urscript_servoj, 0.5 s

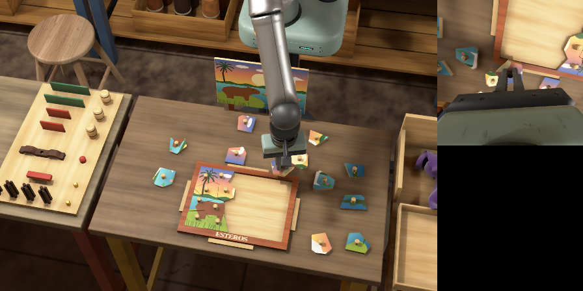R joints 2 44 19 98 -20 41 9, 570 114 66, 0 1 -100, 31 -95 -1, 11. Torso joints 588. Base. Camera 1502 222 1480, -55 -17 -81, -22 97 -5
servoj([0.0323, 0.7671, 0.3325, 1.7151, -0.3440, 0.7165, 0.1585])
rq_move(230)
set_torso([0.588])
set_base([0.000, 0.000, 0.0000])

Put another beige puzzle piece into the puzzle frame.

servoj([0.0826, 0.7859, 0.2439, 1.6440, -0.2469, 0.7416, 0.3239])
rq_move(236)
